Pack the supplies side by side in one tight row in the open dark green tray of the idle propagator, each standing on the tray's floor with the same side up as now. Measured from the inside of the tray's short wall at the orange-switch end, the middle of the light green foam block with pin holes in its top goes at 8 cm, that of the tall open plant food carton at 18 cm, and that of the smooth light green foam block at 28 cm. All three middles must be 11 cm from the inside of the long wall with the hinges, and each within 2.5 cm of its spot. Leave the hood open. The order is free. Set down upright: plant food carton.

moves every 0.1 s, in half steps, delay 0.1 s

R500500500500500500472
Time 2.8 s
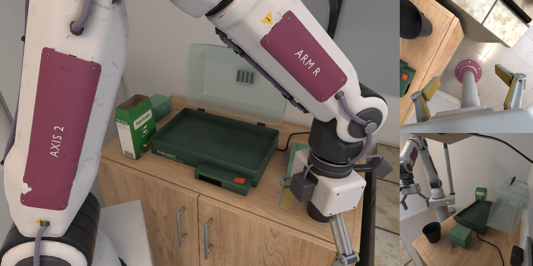C534 R550615332500600500530500404144

R503500510500498500500
R508500525500496498500
R516500551500490496500
R525500576502484494500
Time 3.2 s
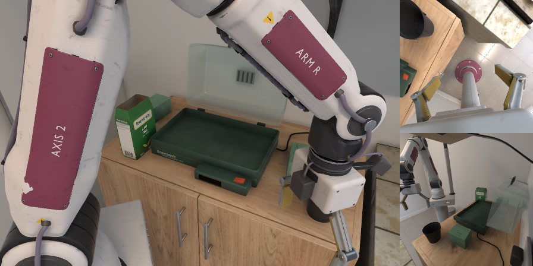C534 R551615335500600500531500405137

R533504601505476492500
R538506617505468490500
R541508625507462488500
R541508623509458487500
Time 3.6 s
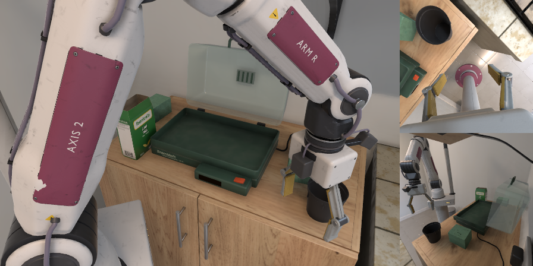C534 R556616351504600502544499410116

R539510619511456487500
R538510615511454487500
R538510613511454487500
R536510611513454489500
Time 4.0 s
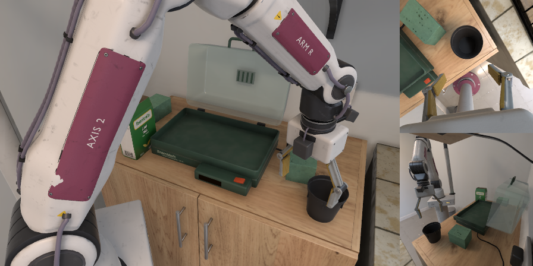C534 R562617370510599508564500424116

R536512611513456489500
R538512613513456491500
R539514619515456491500
R541516625515458491500
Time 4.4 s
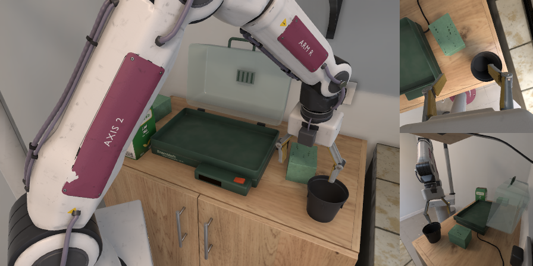C534 R568619389512598517582500442116

R539516623515462493500
R536518617513468493500
R531518595508476495500
R523518572506484496500
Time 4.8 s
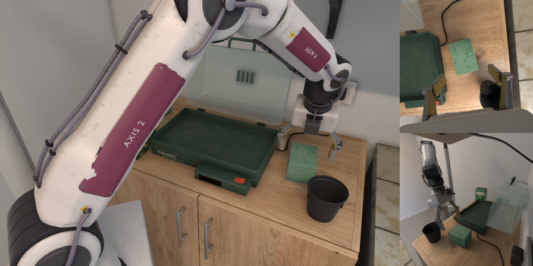C534 R574622409511596526592500461116

R517514543
hold
R503504508
hold
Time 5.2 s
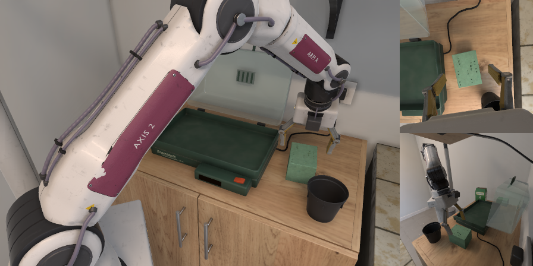C534 R577624416510595528594500466116

hold
hold
R504510498
R508524497
R512546497
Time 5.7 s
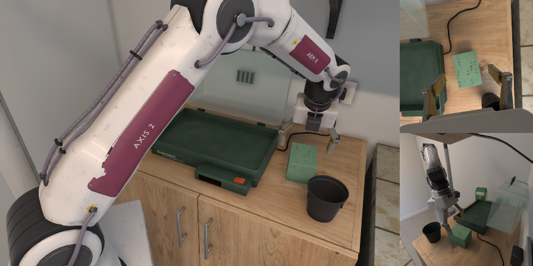C534 R577624416511595529594500466116

R512562501
R510568505
R506564506
R504552506
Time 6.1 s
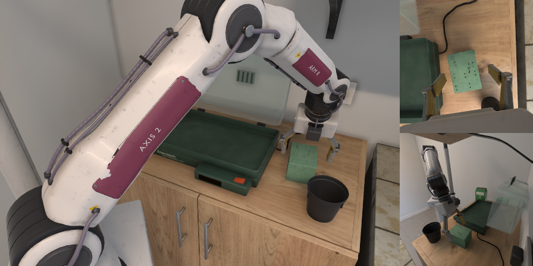C534 R579633416510595529594500466116

R502540506
R502526504
hold
hold
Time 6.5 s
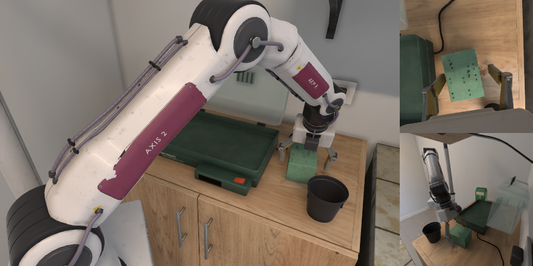C534 R579641417511595529594500466116

hold
R500500500500500500460
R500500500500500500460
R500500500500500500460
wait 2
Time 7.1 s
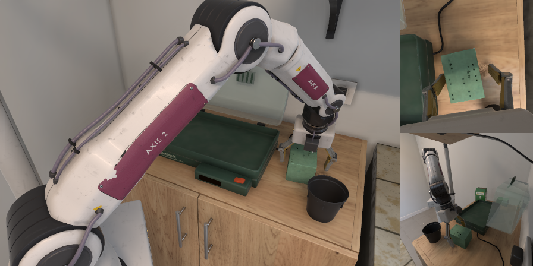C534 R579641417511595529594500466115

R500500500500500500466
hold
hold
hold
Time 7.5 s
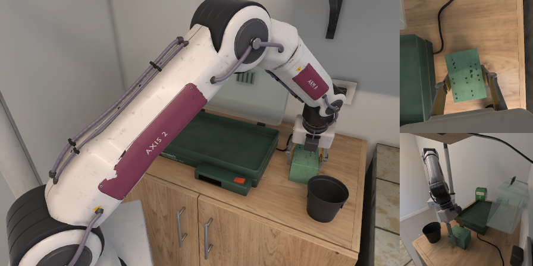C534 R579641417511595529594500466070

hold
hold
hold
R500488500
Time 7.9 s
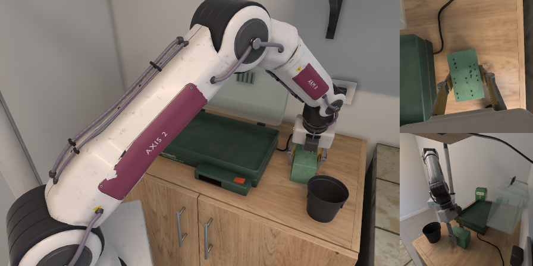C534 R579641417511595529594500466065

R500474500
R500452500
R500438500
R500440500
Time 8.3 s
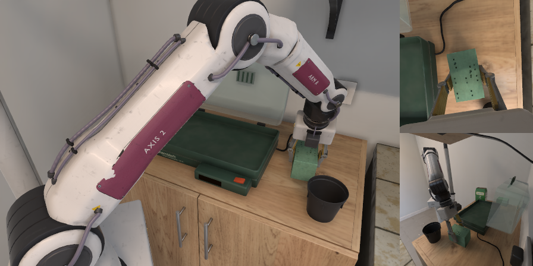C534 R579636417511595529594500466065

R500452500
R500470500
hold
hold
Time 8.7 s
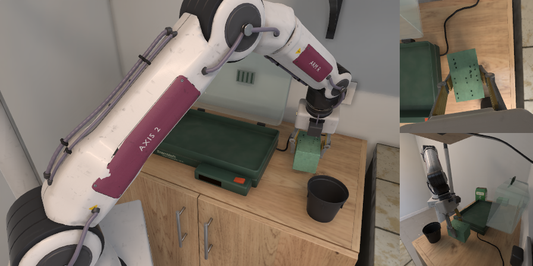C534 R579629417511595529594500466065

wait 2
R492490505
R477476510
R454460521500502500500
R432452529500504500500
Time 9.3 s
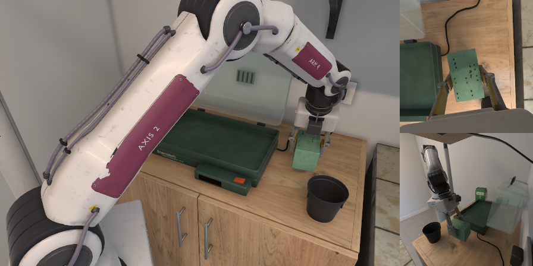C534 R578627418511595529594500465065

R409448539500508500500
R392450546500510500500
R382458552500510500500
R378474551500510502500
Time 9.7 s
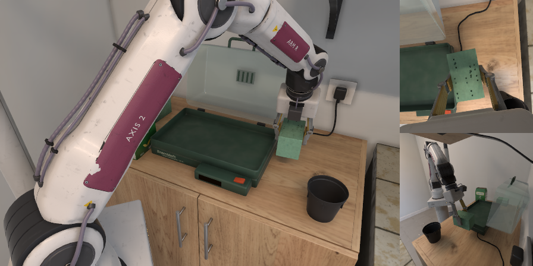C534 R565619423512595528593500462065

R378498551500510502500
R384524550500510502500
R403550541500508502500
R427566533500506502500
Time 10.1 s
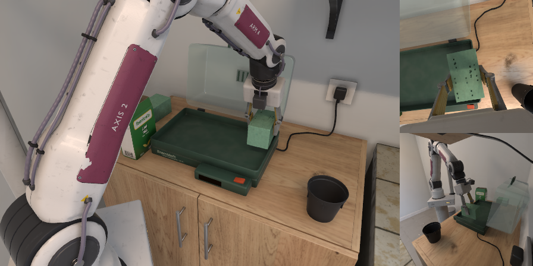C534 R545617432514595528590499457065

R457568519
R477562510500502500500
R492546503
R498534500
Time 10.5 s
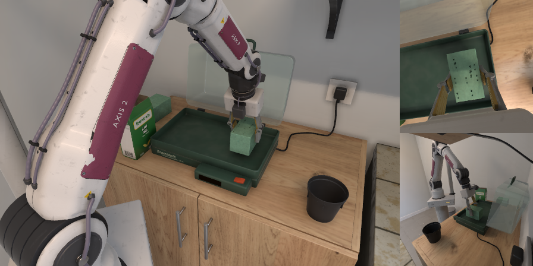C534 R536628436514595527589500454065

R500520500
hold
hold
R500502500
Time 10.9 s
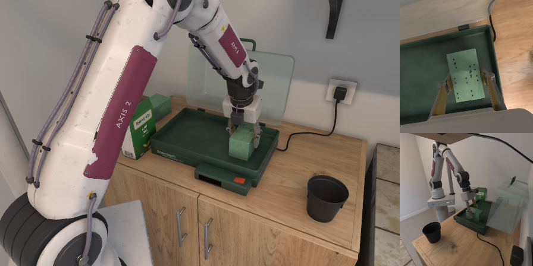C534 R536632436514595527589500454065

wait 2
R500502500500500500540
R500502500500500500540
R500502500500500500540
R500502500500500500540
R500502500500500500540
R500500500500500500528
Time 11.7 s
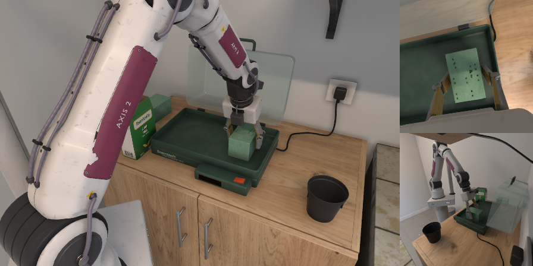C534 R536632436514595527589500454096

hold
hold
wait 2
R500482498
R498462496
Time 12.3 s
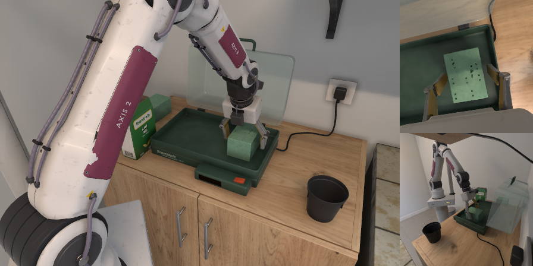C534 R536632436514595527589500454111

R492430493
R486410493502500500500
R476400504
R462406519502502500500
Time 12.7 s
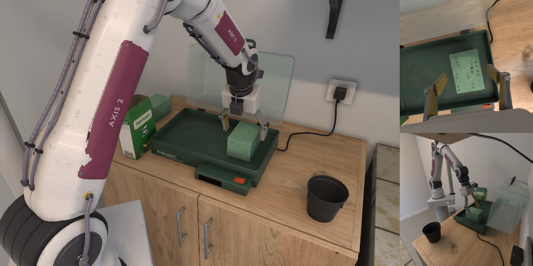C534 R534621435515595528589500454111

R443424544502502498500
R425446565502504498500
R410468582
R399484591504504498500
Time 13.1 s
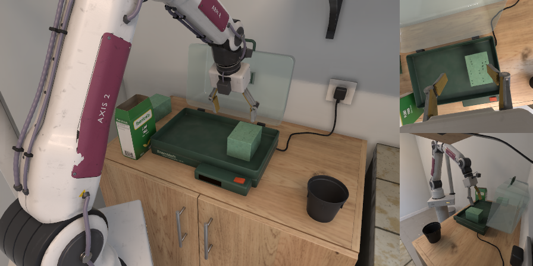C534 R525609442516594529588500452111

R391496592
R389504594506504498500
R387512592506504498500
R389518592506504496500
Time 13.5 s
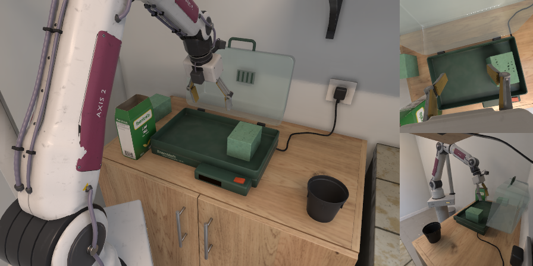C534 R507608457518594530587500450111

R389522592506504496500
R391524592506504496500
R391528592506504498500
R391532592506504498500
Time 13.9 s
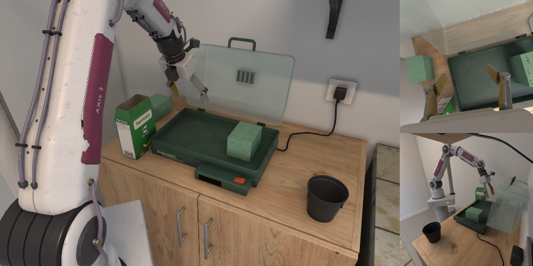C534 R489612472521592532585499448111

R393532592506502498500
R393534592506502498500
R395536593506502498500
R395538591506502498500
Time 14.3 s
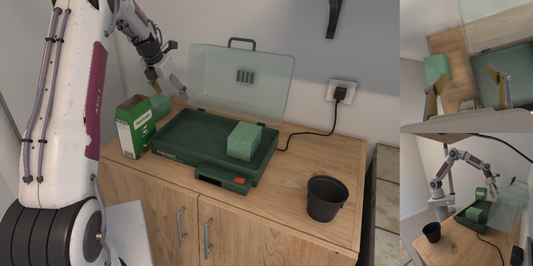C534 R472617487522591534584499446111

R404538585506502498500
R412536578504502498500
R433532561
R453528545
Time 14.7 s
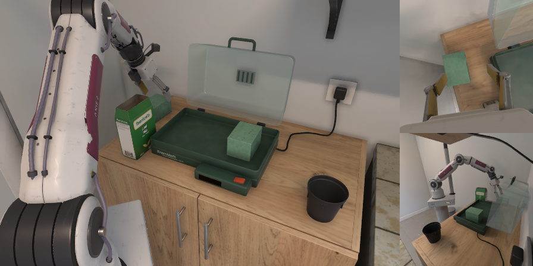C534 R456623501524590536583500445111

R476518524
R489510511502500500500
hold
hold
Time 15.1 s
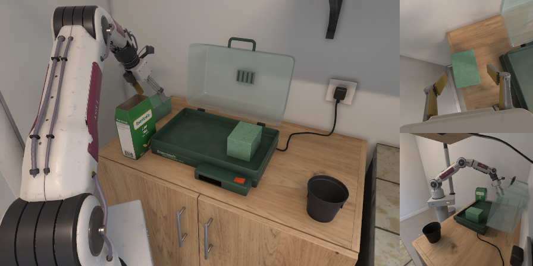C534 R452626505524590536583500445111

hold
R504510504
R505524508
R509544513
R511558517
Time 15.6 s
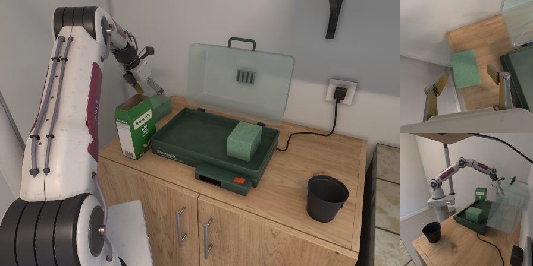C534 R452627506524590536583500445111

R511564517
R511560515
R507550511
R505538508
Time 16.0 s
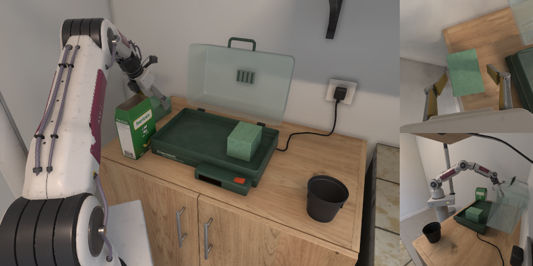C534 R453637508524590536583500445111

R504522504
hold
hold
R500502500
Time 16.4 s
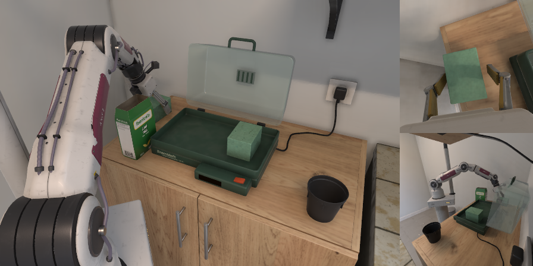C534 R454642509524590536583500445111

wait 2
R500500500500500500460
R500500500500500500460
R500500500500500500460
hold
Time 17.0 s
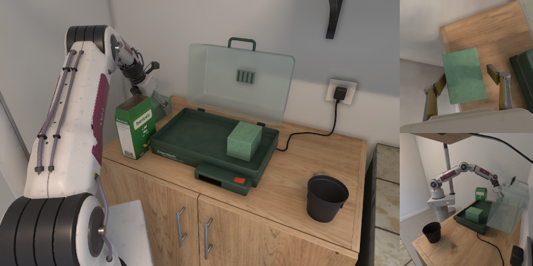C534 R454642509524590536583500445109

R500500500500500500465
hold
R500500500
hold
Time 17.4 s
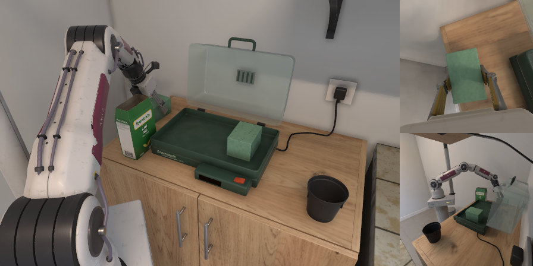C534 R454642509524590536583500445069

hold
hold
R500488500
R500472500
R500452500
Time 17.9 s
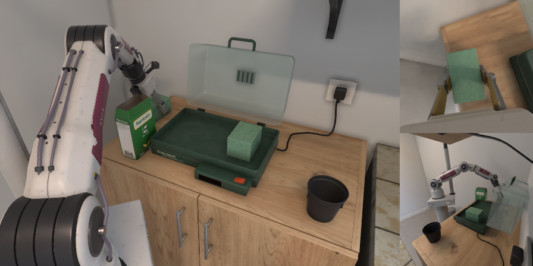C534 R454641509524590536583500445067

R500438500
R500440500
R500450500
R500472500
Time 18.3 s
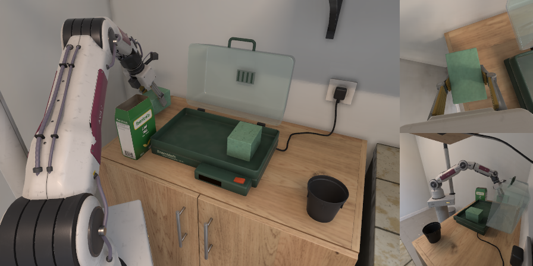C534 R454632509524590536583500445070

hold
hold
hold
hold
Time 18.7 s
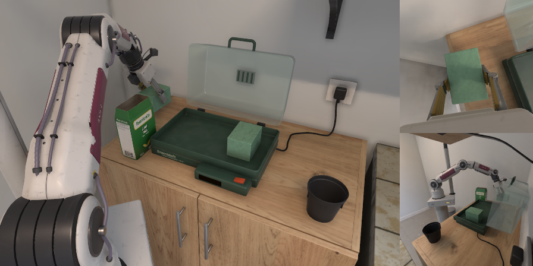C534 R454629509524590536583500445075

hold
R500500500500500500490
R500500500500500500490
hold
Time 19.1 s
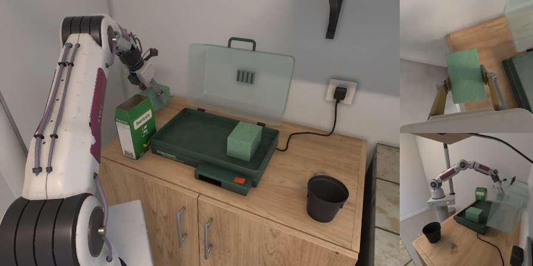C534 R454629509524590536583500445069

hold
hold
hold
R505488490
R512476477500500500497
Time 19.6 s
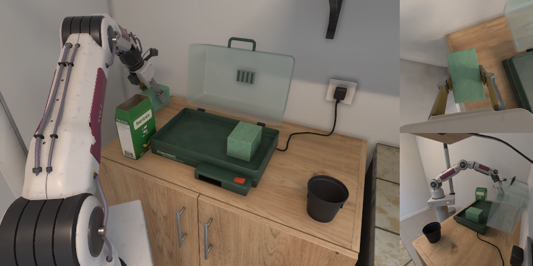C534 R454629509524590536583500445065

R526462452500498500496
R539454429500496500509
R553450408
R562450394498494500500
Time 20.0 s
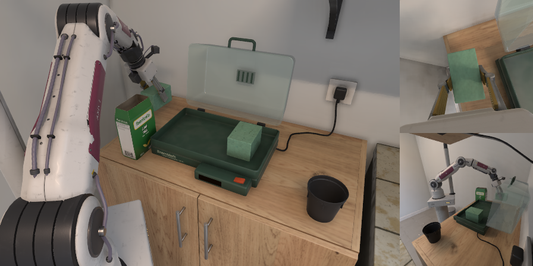C534 R458625503524590537584500446063

R570454387498494500500
R577462385498492500500
R584476388498494500500
R592492392498494500500
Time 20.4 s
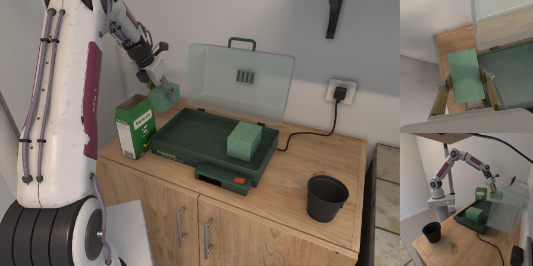C534 R468617486523590538586500449064

R594516399498494500500
R591536404498494500500
R576556415
R559568432498496500500
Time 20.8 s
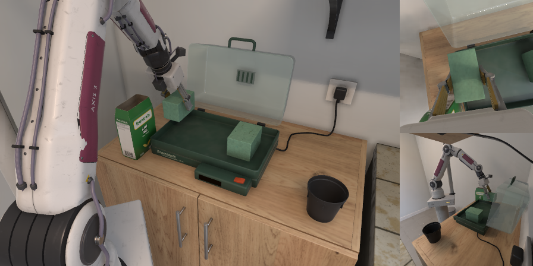C534 R483618469521590539588500452064

R535568456
R518562477
R505548492
R502536496
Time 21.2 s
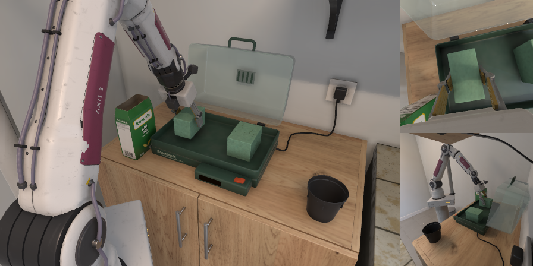C534 R491628460520590539589500454064

R500522498
R500510500
hold
hold
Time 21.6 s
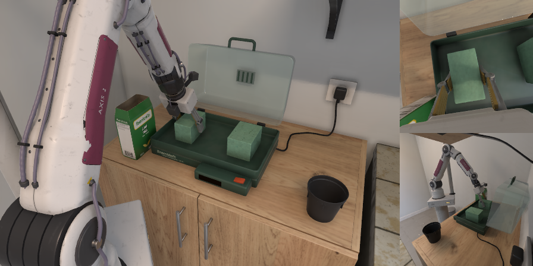C534 R491633460520590539589500454064

R500504500500500500539
hold
hold
hold
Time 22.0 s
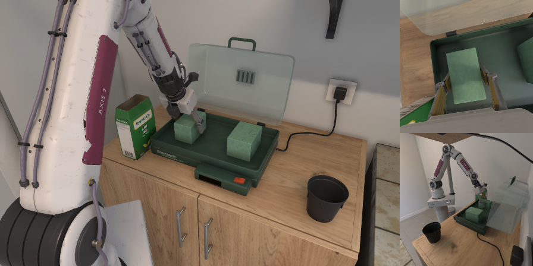C534 R491633460520590539589500454082

hold
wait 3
R498486496
R497468492
R495440486
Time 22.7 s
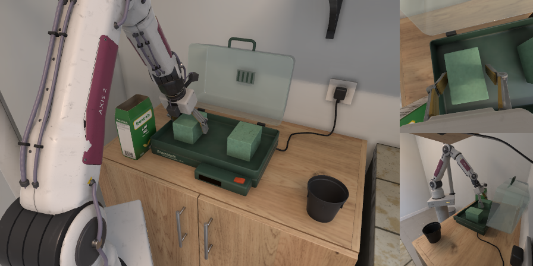C534 R491633460520590539589500454103

R491418481
R486396477498500502500
R478384472
R464380469496500502500
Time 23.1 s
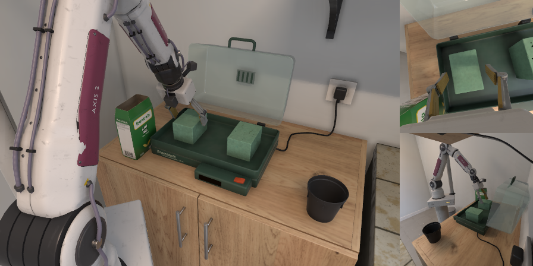C534 R490621457521590539589500454103

R450382470496500502500
R434388471496500504500
R420398474496500504500
R404418475494500504500
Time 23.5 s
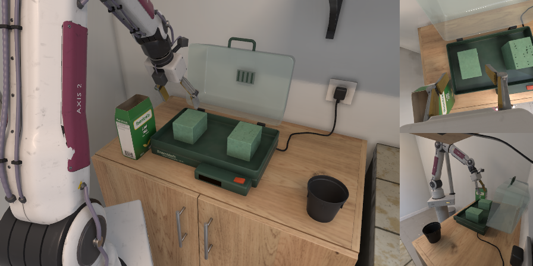C534 R483602452520591537589500454103

R389442478
R377470483494500502500
R373492487
R380512491496500504500
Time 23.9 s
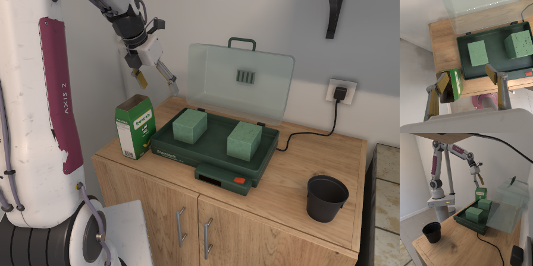C534 R466590448519592535589500454103

R394522494
R422528498
R446528500
R472520500
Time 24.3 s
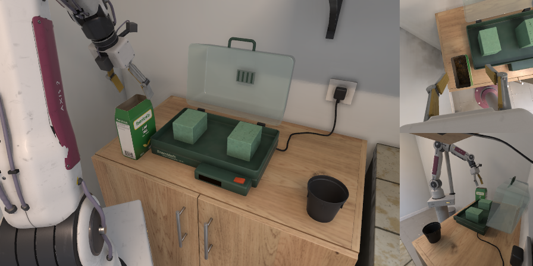C534 R448593447518593533589500453103

hold
hold
hold
hold
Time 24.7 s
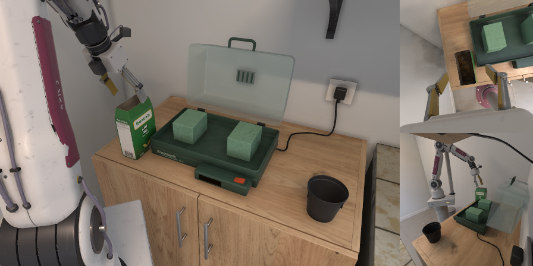C534 R445595447517593533589500454103

R502514504
R505532508
R509556513
R511574517500498500500
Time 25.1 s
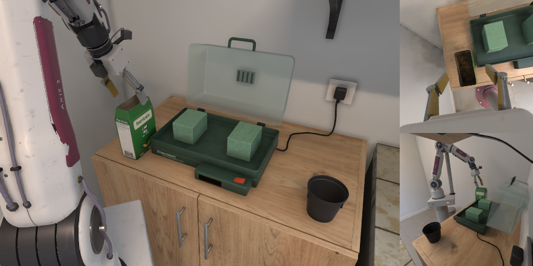C534 R445598448517593533589500454103

R511588519
R509592519
R509586517
R507576515
